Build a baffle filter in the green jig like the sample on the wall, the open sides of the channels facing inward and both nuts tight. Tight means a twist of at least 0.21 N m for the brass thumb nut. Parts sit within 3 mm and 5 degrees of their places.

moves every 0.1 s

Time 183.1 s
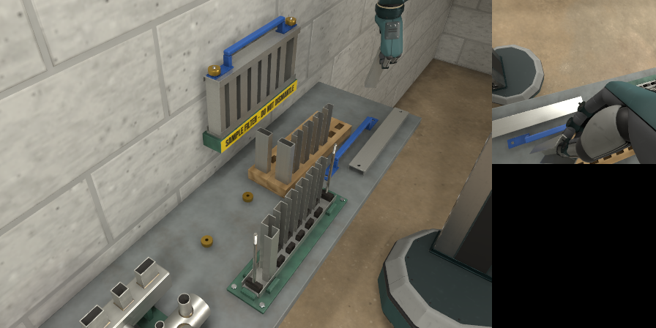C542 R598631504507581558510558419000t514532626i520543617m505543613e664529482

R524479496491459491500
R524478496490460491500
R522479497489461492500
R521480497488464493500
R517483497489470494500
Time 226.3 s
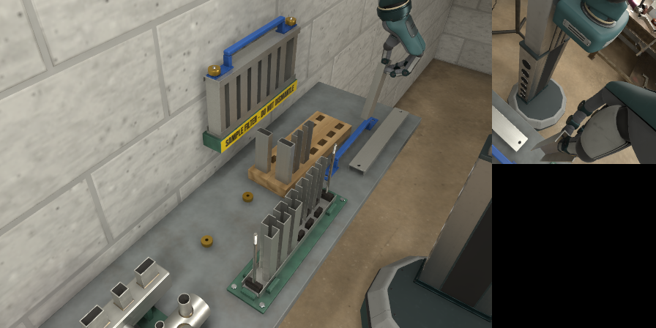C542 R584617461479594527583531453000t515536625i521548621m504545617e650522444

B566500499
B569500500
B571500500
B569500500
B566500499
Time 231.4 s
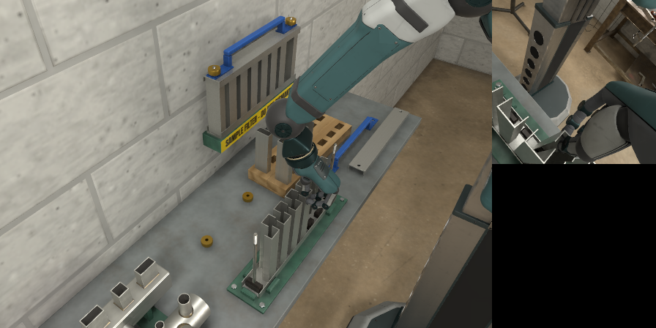C542 R541668411483597519589523461000t515536625i521548621m504545617e581546397

Rt500498499i499498500m499504503
Rt503494500i499496500m498505504
Rt505494499i499496499m498506504
Rt505493500i499497500m499503503
Rt502491500i499501501m500500501
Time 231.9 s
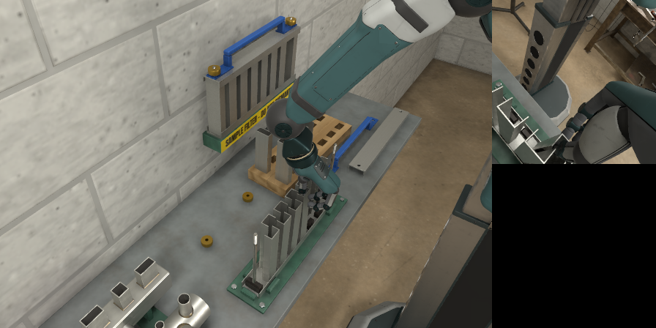C542 R541669411483597519589524461006t520528625i520545621m502551622e581546397

R500501500t497489500i500504502m501498499
Rt496494500
Rt496499500
Ri501501500
hold
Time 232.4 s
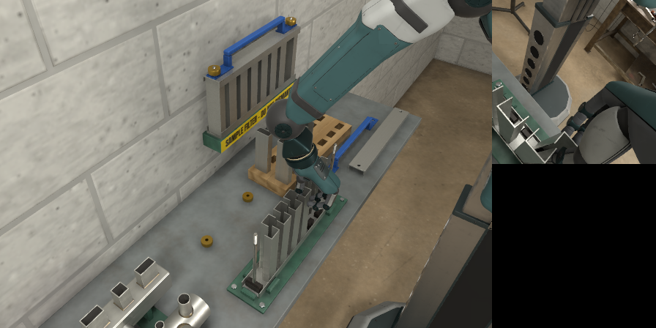C542 R541669411483597519589524461013t516521625i521549623m503549620e581546397

hold
hold
hold
R500490500
R499482500501502500500
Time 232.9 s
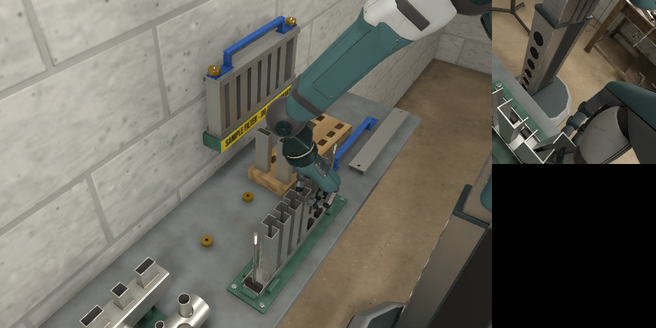C542 R541667411483597519589524461013t515521625i521550623m503549620e581545397

R497481499505509502500
R493485499509518503500
R489490500512527505500t500501500m500500501
R486493500514534506500m501500501
R485495501514538507500t500502500
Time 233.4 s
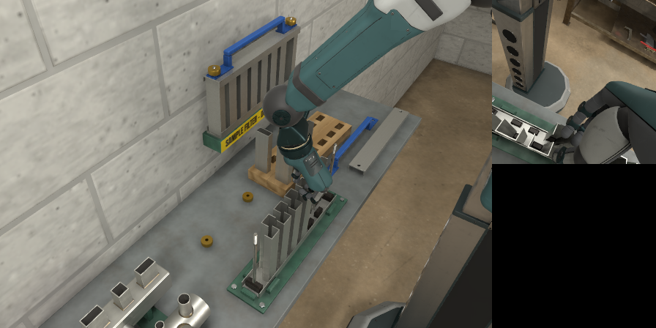C542 R536660412490589544563540433012t515522625i521550623m503549621e584541395

R485495501513540508500
R485495502512541508500m501501501
R484495503510541508500
R484495504508541509500
R484495504507541509500
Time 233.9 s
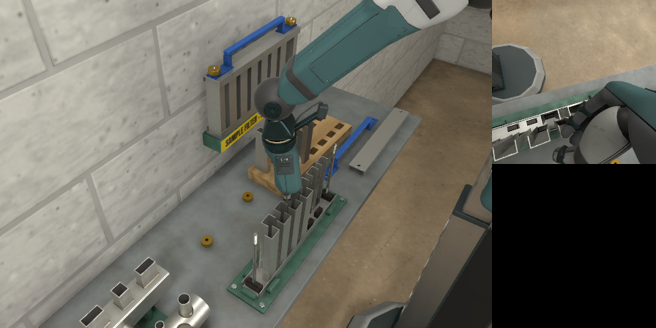C542 R529657413517580558497559419012t515523625i521550623m505550622e584542395

R485494504506541509500
R485494505504542509500
R485494505503542510500
R485494505502542510500
R486494506500541510500
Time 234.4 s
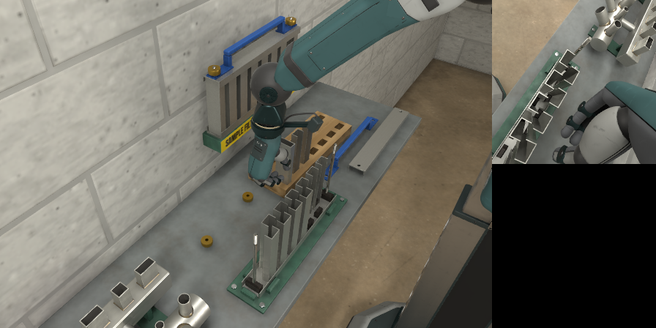C542 R522654415543582539435558450012t515523625i521550623m505550622e585541397

R487494506499542510500
R487494506498542510500
R487493506497541510500
R488493506496541511500
R489494506495541512500
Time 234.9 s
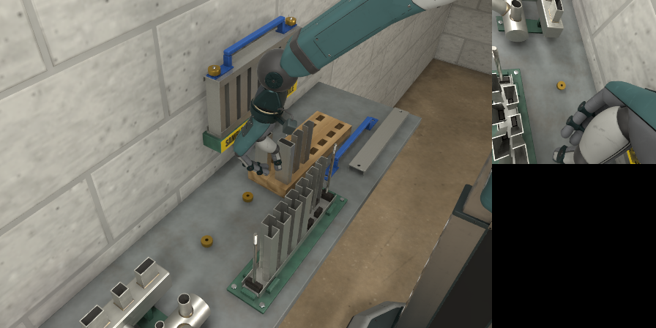C542 R515651417542591500410542509012t515523625i521550623m505550622e588539399

R488495507494541512500
R485497508493539512500
R477504508494529509500
R471510509495519506500
R473515508498510504500
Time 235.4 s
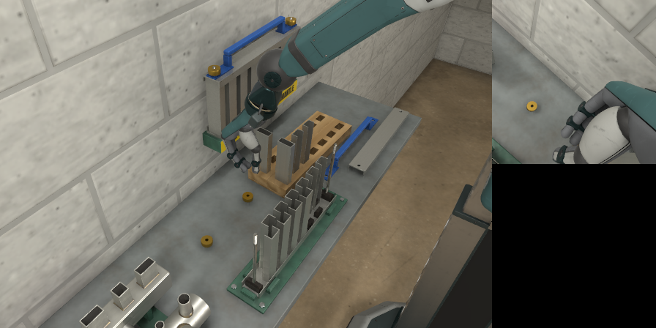C542 R503653420520594473420532551012t515523625i521550623m505550622e586541401

R481516505
R491518502500500501500
R497519501
R500513500
R500505500
